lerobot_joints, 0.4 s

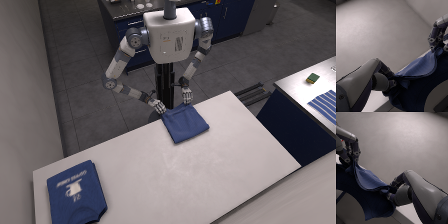R joints 9 44 -99 88 -111 -72 141, 266 -102 38, 69 46 -56, 46 31 83, 5, tips 16 37 124, 21 57 126, 4 57 125, -12 52 122, -27 53 109. L joints -33 22 -47 87 -135 -62 139, 238 83 43, 81 -14 -56, -55 9 -83, 0, tips 14 -39 125, 20 -53 126, 3 -51 126, -12 -47 121, -28 -49 110. Torso joints 861. Base. Camera 1082 -290 1183, -57 15 -81, 26 97 0
{"right_j1.pos": 8.6, "right_j2.pos": 43.7, "right_j3.pos": -99.1, "right_j4.pos": 88.3, "right_j5.pos": -111.2, "right_j6.pos": -71.9, "right_j7.pos": 140.7, "right_grip.pos": 5, "right_thumb_x.pos": 15.8, "right_thumb_y.pos": 37.0, "right_thumb_z.pos": 123.9, "right_index_x.pos": 20.9, "right_index_y.pos": 56.8, "right_index_z.pos": 125.5, "right_middle_x.pos": 4.2, "right_middle_y.pos": 56.7, "right_middle_z.pos": 124.7, "right_ring_x.pos": -12.3, "right_ring_y.pos": 51.8, "right_ring_z.pos": 122.1, "right_little_x.pos": -27.3, "right_little_y.pos": 53.2, "right_little_z.pos": 109.4, "left_j1.pos": -33.1, "left_j2.pos": 22.0, "left_j3.pos": -46.9, "left_j4.pos": 87.5, "left_j5.pos": -135.0, "left_j6.pos": -61.6, "left_j7.pos": 138.8, "left_grip.pos": 0, "left_thumb_x.pos": 14.1, "left_thumb_y.pos": -38.8, "left_thumb_z.pos": 125.5, "left_index_x.pos": 20.1, "left_index_y.pos": -52.6, "left_index_z.pos": 126.1, "left_middle_x.pos": 3.1, "left_middle_y.pos": -51.4, "left_middle_z.pos": 125.9, "left_ring_x.pos": -12.2, "left_ring_y.pos": -47.1, "left_ring_z.pos": 121.2, "left_little_x.pos": -28.1, "left_little_y.pos": -48.9, "left_little_z.pos": 109.5, "t1.pos": 861.1, "forward.pos": 0.0, "left.pos": 0.0, "turn_left.pos": 0.0}

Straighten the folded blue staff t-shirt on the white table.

{"right_j1.pos": 10.6, "right_j2.pos": 48.1, "right_j3.pos": -99.8, "right_j4.pos": 97.8, "right_j5.pos": -106.3, "right_j6.pos": -67.1, "right_j7.pos": 134.8, "right_grip.pos": 0, "right_thumb_x.pos": 16.8, "right_thumb_y.pos": 49.9, "right_thumb_z.pos": 119.6, "right_index_x.pos": 20.7, "right_index_y.pos": 48.8, "right_index_z.pos": 122.6, "right_middle_x.pos": 4.4, "right_middle_y.pos": 54.5, "right_middle_z.pos": 123.1, "right_ring_x.pos": -12.3, "right_ring_y.pos": 52.4, "right_ring_z.pos": 122.0, "right_little_x.pos": -27.2, "right_little_y.pos": 53.1, "right_little_z.pos": 109.4, "left_j1.pos": -37.0, "left_j2.pos": 23.4, "left_j3.pos": -44.7, "left_j4.pos": 96.3, "left_j5.pos": -131.2, "left_j6.pos": -55.3, "left_j7.pos": 132.9, "left_grip.pos": 0, "left_thumb_x.pos": 16.8, "left_thumb_y.pos": -58.4, "left_thumb_z.pos": 118.3, "left_index_x.pos": 19.6, "left_index_y.pos": -40.5, "left_index_z.pos": 121.3, "left_middle_x.pos": 4.0, "left_middle_y.pos": -45.4, "left_middle_z.pos": 122.8, "left_ring_x.pos": -12.1, "left_ring_y.pos": -47.0, "left_ring_z.pos": 121.2, "left_little_x.pos": -27.9, "left_little_y.pos": -49.6, "left_little_z.pos": 109.4, "t1.pos": 860.0, "forward.pos": -0.1, "left.pos": -0.1, "turn_left.pos": 0.0}
